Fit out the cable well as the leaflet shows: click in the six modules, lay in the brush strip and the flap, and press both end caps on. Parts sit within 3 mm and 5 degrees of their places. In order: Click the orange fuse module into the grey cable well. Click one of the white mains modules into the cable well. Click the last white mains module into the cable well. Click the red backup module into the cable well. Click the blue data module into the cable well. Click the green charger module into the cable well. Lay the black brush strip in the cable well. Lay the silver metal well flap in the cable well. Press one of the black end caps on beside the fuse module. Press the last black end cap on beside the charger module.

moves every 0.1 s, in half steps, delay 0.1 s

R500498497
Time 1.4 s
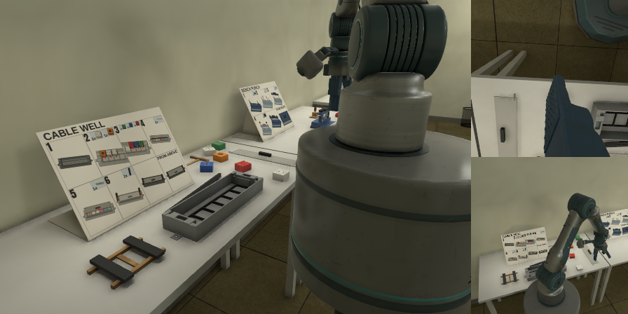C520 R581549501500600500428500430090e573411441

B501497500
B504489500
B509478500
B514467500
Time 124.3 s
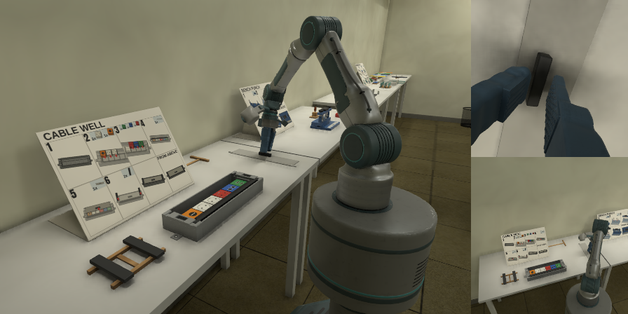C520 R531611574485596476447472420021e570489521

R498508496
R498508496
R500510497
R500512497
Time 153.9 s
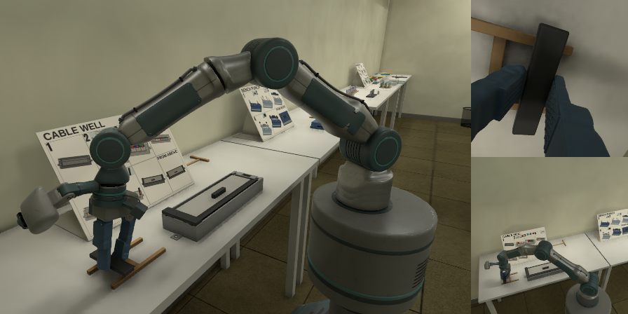C520 R430607384488598482448479417025e520505428

R516444523
R525452534
R537464550
R544474563
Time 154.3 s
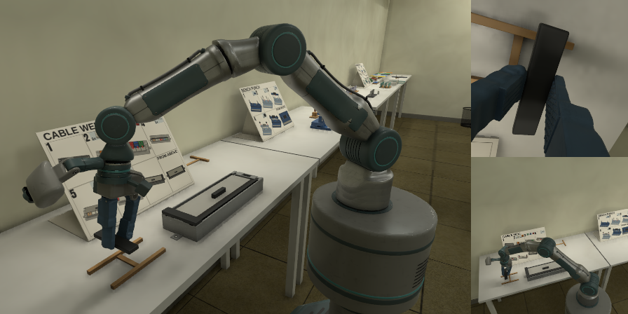C520 R434597389488598482448478417025e525496433

R553484576501500499500
R559488582
R565492584
R567494585
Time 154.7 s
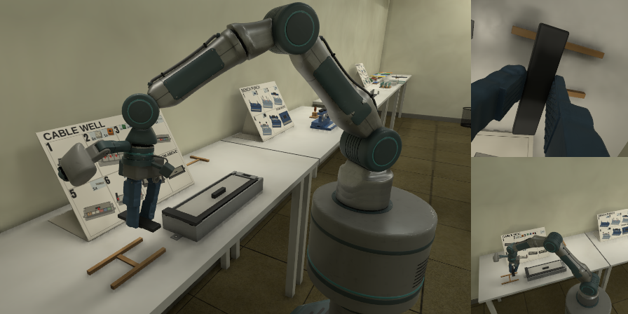C520 R444595405488598482448479417025e534486442

R567496588
R565496589
R567496591
R567494591
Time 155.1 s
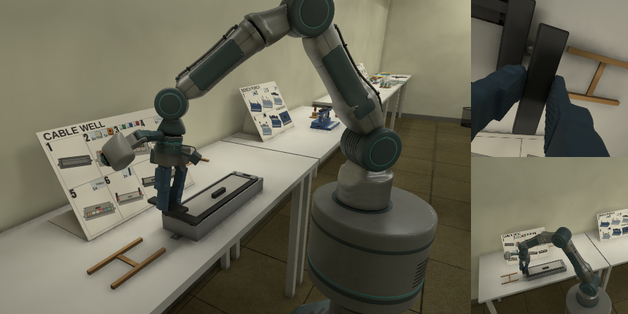C520 R458594423488598482448478417025e545478450

R565496589
R565498587
R567500588
R569500591
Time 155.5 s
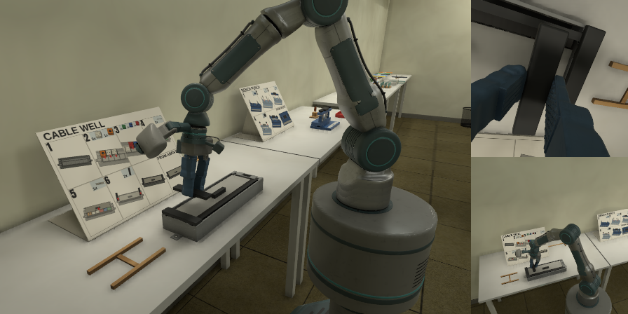C520 R471594441488598482448479417025e555472458

R569498588
R567498585
R565498586
R567500588
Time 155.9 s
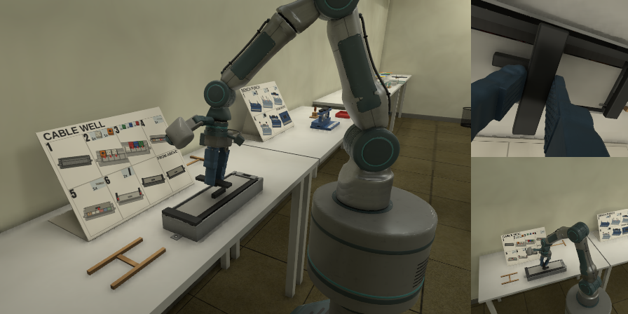C520 R484594459488598482448478417025e564468463

R562498586
R560498583
R559498582
R559498579
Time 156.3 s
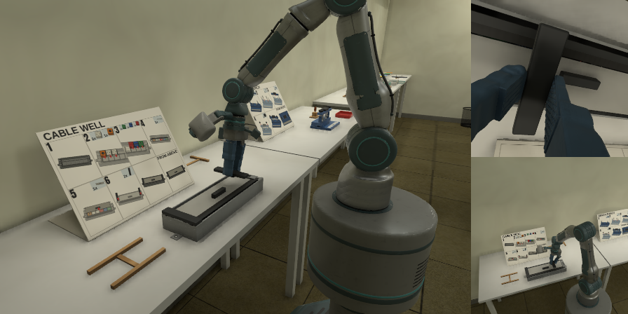C520 R497595476488598482448478417025e571467467

R546500569
R534506555
R521514538
R513516523
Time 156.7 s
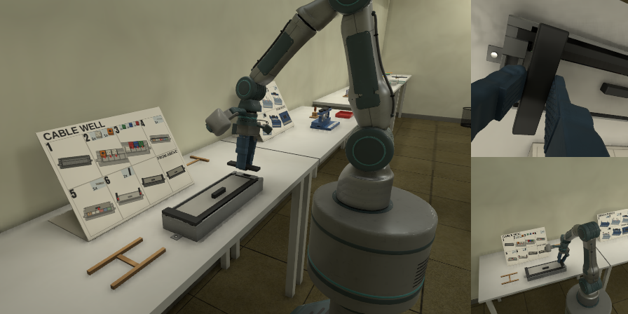C520 R505596489488598482448479417025e573466471

R508516515
R508514512
R507510507
R505504506
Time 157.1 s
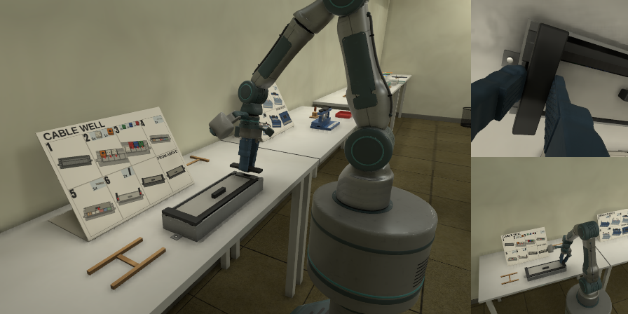C520 R507599493489598482448479417025e571467472

R503500503
hold
hold
hold
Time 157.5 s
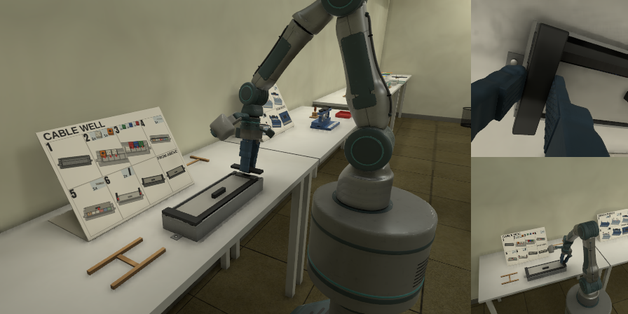C520 R507600493489598483448479417025e571467473

R501500499
R500504497
R500508497
R501508499
R503508500
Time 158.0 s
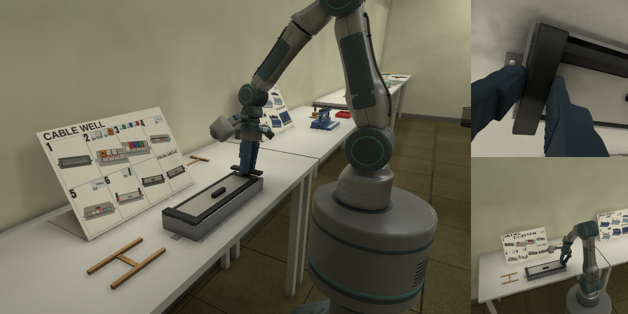C520 R507601493489598483448479417025e570468473

R503506500
R503506500
R503506500
R503506500
